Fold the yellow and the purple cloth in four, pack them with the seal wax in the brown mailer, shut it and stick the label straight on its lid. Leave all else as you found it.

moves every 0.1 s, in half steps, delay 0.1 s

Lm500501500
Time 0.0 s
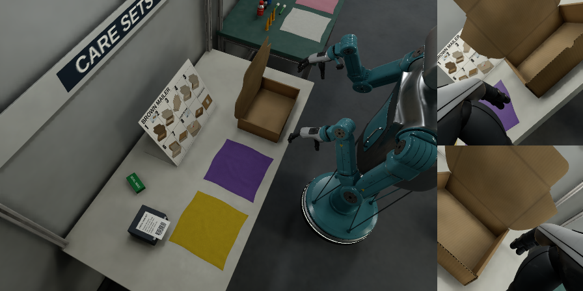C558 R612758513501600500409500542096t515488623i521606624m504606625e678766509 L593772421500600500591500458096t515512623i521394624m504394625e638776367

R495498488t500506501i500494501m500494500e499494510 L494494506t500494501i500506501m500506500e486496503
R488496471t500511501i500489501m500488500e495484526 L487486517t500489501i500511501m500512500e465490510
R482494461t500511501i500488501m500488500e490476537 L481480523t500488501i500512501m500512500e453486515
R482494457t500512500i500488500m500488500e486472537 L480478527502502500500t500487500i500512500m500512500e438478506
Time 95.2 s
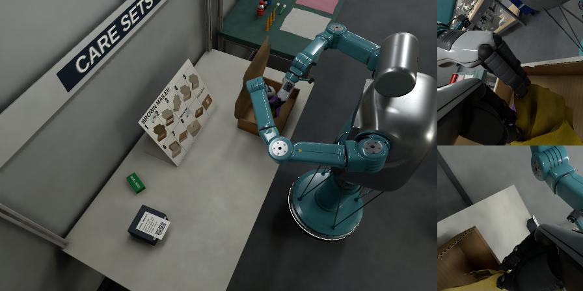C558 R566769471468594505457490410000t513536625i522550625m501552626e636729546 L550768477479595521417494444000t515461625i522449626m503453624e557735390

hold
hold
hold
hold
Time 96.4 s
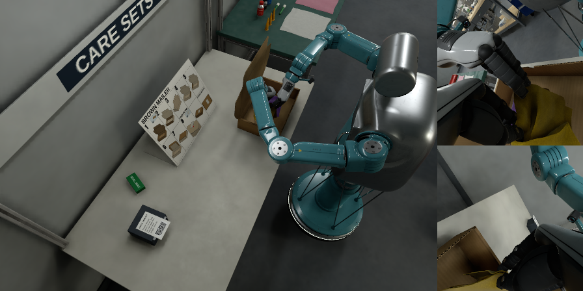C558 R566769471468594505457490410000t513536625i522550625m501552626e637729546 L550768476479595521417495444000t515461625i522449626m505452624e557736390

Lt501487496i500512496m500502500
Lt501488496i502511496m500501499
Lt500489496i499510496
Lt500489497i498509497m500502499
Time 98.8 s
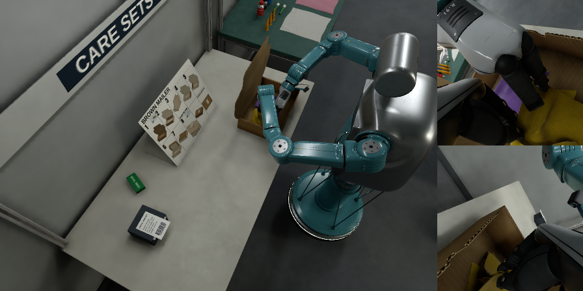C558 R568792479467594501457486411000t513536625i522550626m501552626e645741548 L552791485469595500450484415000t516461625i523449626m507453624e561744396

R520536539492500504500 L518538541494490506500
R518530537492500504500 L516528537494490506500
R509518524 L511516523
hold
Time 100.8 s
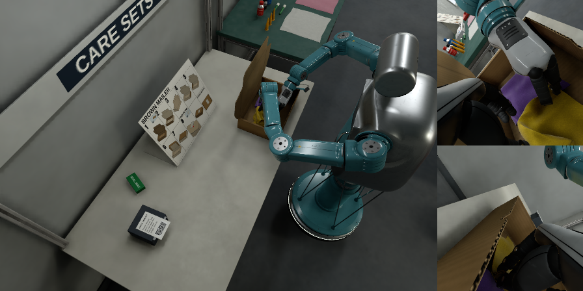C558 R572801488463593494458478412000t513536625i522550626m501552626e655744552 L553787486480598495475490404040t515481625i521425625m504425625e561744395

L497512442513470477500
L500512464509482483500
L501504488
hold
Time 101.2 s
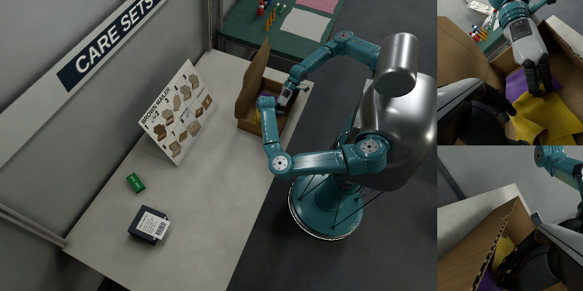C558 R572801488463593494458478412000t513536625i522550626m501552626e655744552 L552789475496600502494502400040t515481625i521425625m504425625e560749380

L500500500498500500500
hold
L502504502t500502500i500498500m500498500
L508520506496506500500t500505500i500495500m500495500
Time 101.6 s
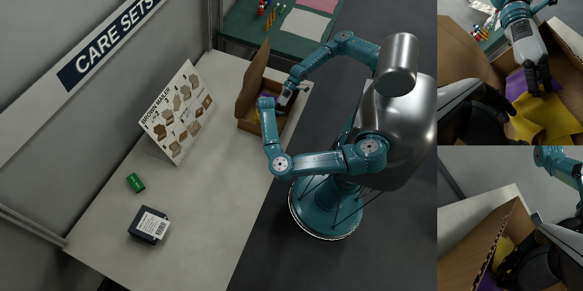C558 R572801488463593494458478412000t513536625i522550626m501552626e655744552 L552789475497600502494501400040t515481625i521425625m504425625e560749380

L513536509492510498500
R500500500498500500500 L513540509492510496500
L510536507494506498500
L506532504
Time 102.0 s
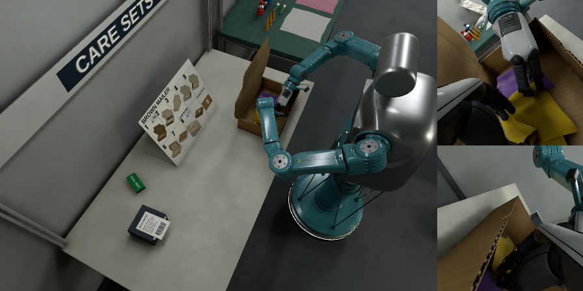C558 R572801488463593494458478412000t513536625i522550626m501552626e655744552 L555795476498600497489497401049t515485625i521421625m504421625e561751384

L504528502
L502518500
hold
hold
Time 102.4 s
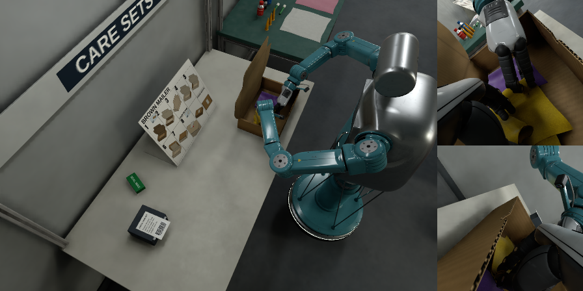C558 R572801488463593494458477412000t513536625i522550626m501552626e655744552 L556800477498600496488496401050t515486625i521421625m504420625e562753385

hold
Lt500493500i500505500m500505500
L500500498
L498502498i500505500m500505500
L498502498t500495500i500504500m500505500
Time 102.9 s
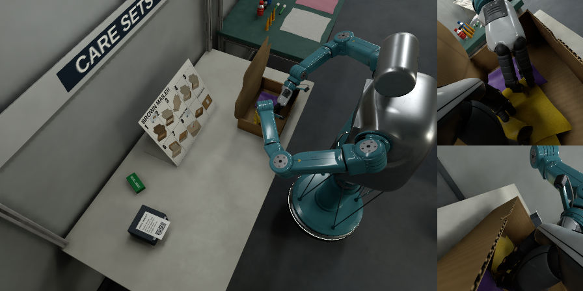C558 R572801488463593494458477412000t513536625i522550626m501552626e655744552 L556800477498600496488496401040t515480625i521425625m504425625e562753384

L498500498t500495500i500504500m500505500
L498500498i500504500m500505500
L498500498t500495500i500504500m500505500
L498500498t500495500i500504500m500505500
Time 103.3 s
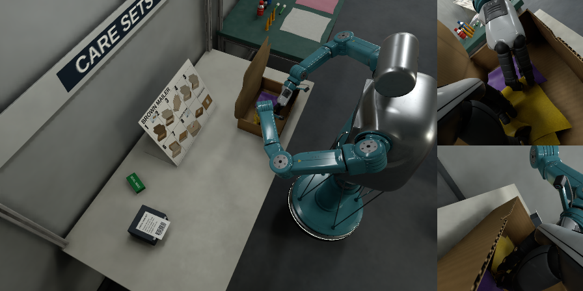C558 R572801488463593494458477412000t513536625i522550626m501552626e655744552 L555800476498600496488496401030t515475625i521429625m504430625e562753384

L498500498t500495500i500504500m500505500
L498500498t500495500i500504500m500505500
Lt500495500i500504500m500505500
Lt500495500i500504500m500505500
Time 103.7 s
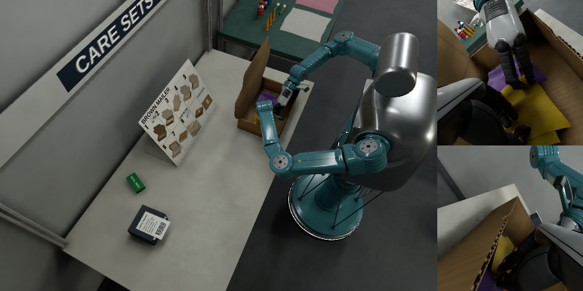C558 R572801488463593494458477412000t513536625i522550626m501552626e655744552 L555800476498600496488496401019t516470625i521434625m504436625e562753384

Lt500495500i500504500m500505500
Lt500495500i500504500m500505500
Lt499494500i500504500m500505500
Lt499494499i500504500m500506499
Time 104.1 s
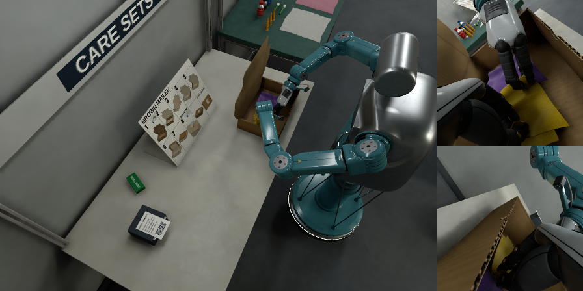C558 R572801488463593494458477412000t513536625i522550626m501552626e655744552 L555800476498600496488496401008t516464625i521439625m504442626e562753384

Lt500494499i500504500m500506499
Lt500494500i500505500m500505500
Li500505500m500504500
Lt500494500i500506500m500505500
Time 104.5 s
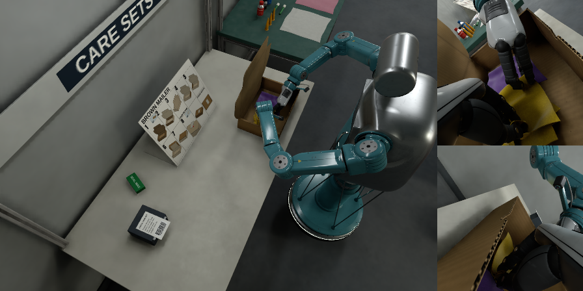C558 R572801488463593494458477412000t513536625i522550626m501552626e655744552 L555800476498600496488496401000t515459625i521443626m504447626e562753384

Li500506500m500506499
Lt500497499i500507499
Lt500494498i499505498m501504498
Lt501487496i499507497m501505497
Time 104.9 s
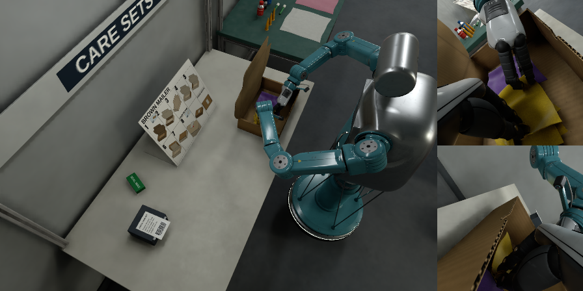C558 R572801488463593494458477412000t513536625i522550626m501552626e655744552 L555800476498600496488496401000t515460626i522447626m503449627e562753384

L498492498502498504500t502474491i498513494m501509495e494492492
L496478498505492510500t504462484i498519490m501513493
L490470499505488516500t505459481i498521489m501514492
L488468499505486520500
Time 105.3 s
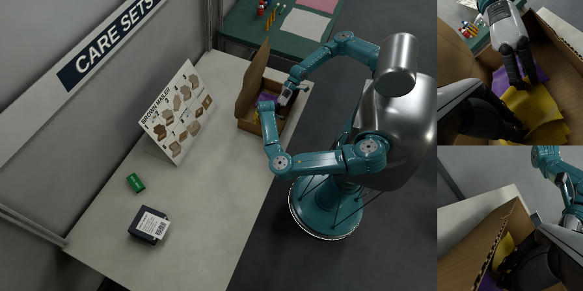C558 R572801488463593494458477412000t513536625i522550626m501552626e655744552 L554797476493600498492498400000t512459626i521451625m504450626e561752382

L484472499505486522500
L482472499505486522500
L488482497503488516500
L494492498
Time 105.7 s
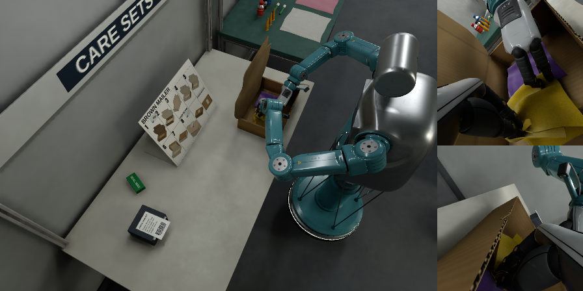C558 R572800488463593493458477412000t513536625i522550626m501552626e655744552 L550791476478598500502501400000t512457625i521452625m505448627e560750380

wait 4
Lt507469487i498514493m500513493
Lt505477492i499509496m500511495
Lt505481494i499507497m499510496
Lt504485495i499505498m498509496
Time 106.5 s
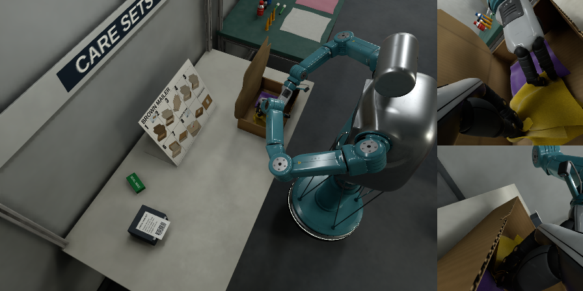C558 R572801488463593493458477412000t513536625i522550626m501552626e655744552 L550791475477597500504501400000t512457625i522452625m506447628e560750380

L498500500500498502500t504487496i499503499m499508496
L494504498500496504500t504489497i499502499
L492506498502496506500t504490498i499501500m500507497
L490506499502496508500t504491498
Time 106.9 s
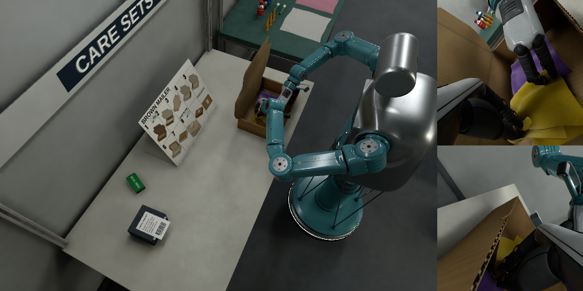C558 R572800488463593493458477412000t513536625i522550626m501552626e655744552 L549792475475597500505501400000t511458626i522451625m504447628e560750380

L490504499502494508500
L488504499502494508500t504491498i499502499m501506497
L488504499502494506500t504492498
L488504499502494506500
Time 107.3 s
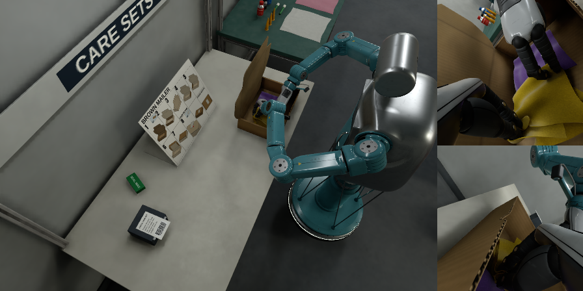C558 R572800488463593493458477412000t513536625i522550626m501552626e655744552 L547793475470595501509504400000t512459626i521450626m503447628e561752379

L488504499502494508500
L488506499500496508500
L490508497500496506500
L490508497500496506500
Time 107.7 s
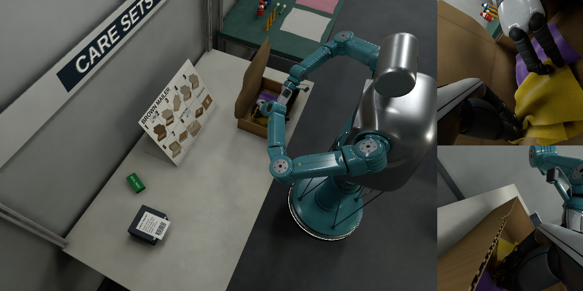C558 R572800488463593493458477412000t513536625i522550626m501552626e655744552 L545794475466594501512506401000t512459626i521451625m504447628e562753379

L488508497500496506500
L488510497500496504500
L488510497500496504500
L488510497500496506500
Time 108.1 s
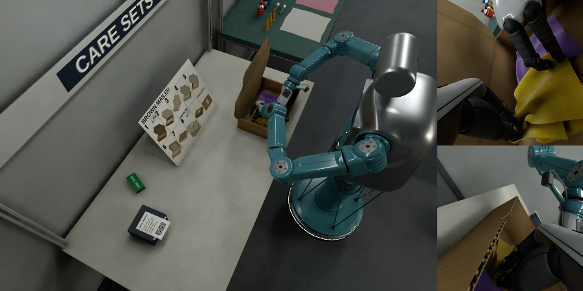C558 R572800488463593493458477412000t513536625i522550626m501552626e655744552 L543795475463593501514507401000t513459626i521450625m504447628e562754378

L488510497500496506500
L488510497500496506500
L488510497t502491498
Rt506536483 L488508497500498504500
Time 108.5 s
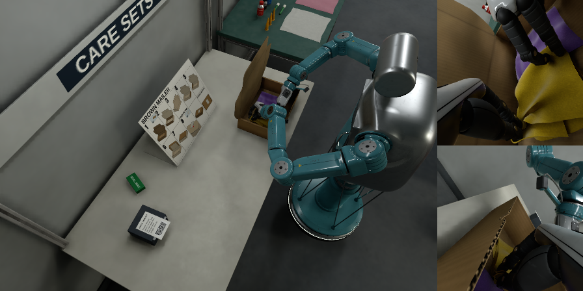C558 R572800488463593493458477412000t513536625i522550626m501552626e655744552 L542797475460592501516508402000t513460626i521450625m504448627e563756378

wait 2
L494502496
Ri496476488
L496502496498500500500t502485496i500505498m501507497
L504504498498504494500t503474491i499512495m501511495
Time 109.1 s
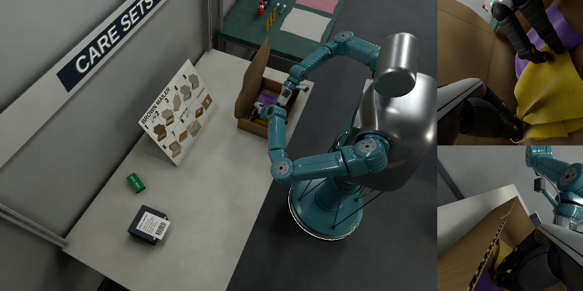C558 R572800488463593493458477412000t513536625i522550626m501552626e655744552 L542798475460592502516509402000t514459626i521450625m504448628e564757378

L510504499495508488500t505464484i498519491m501515492
L512504499493508486500t506460481i497521489m501516491
L516506501495508484500t506461481
L518504503495508484500
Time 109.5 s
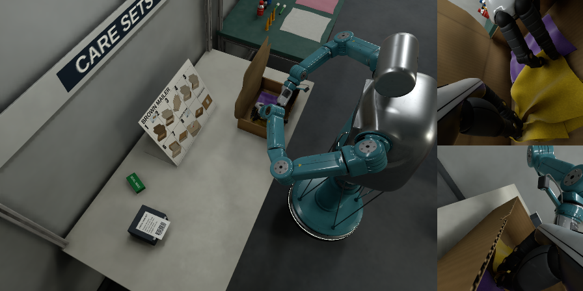C558 R572801488463593493458477412000t513536625i522550626m501552626e655744552 L544799475467595501512505401000t513457625i522451625m507447628e563755379

L518504503495510484500
L518506503495510484500
L514504503497508488500e494488506
L508502502498504494500
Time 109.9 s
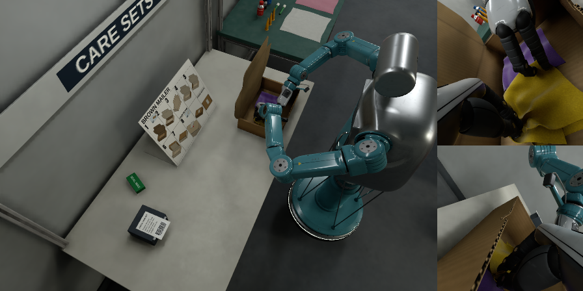C558 R572801488463593494458477412000t513536625i522550626m501552626e655744552 L549800476478598499506501400000t512456625i522452625m506446629e562754380

L502500500
hold
hold
L498500500t507467485i497516492m499517491
Lt505485493i499503497m498505494
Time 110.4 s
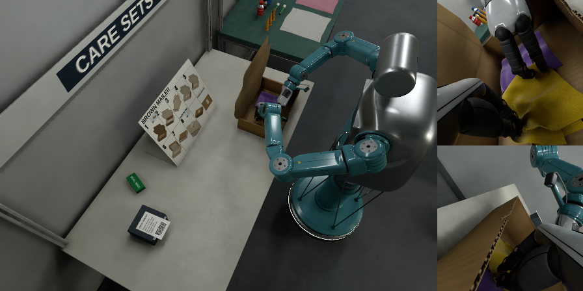C558 R572801488463593494458477412000t513536625i522550625m501552626e655744552 L549800476479598499505500400000t512456625i522452625m506446629e562753381

L496500500t504510500i500486502m499489499
L496498500t505516500i500481501m501486498
L496496502t505522500i499481500m502486498
L494494502i499486499m501492498
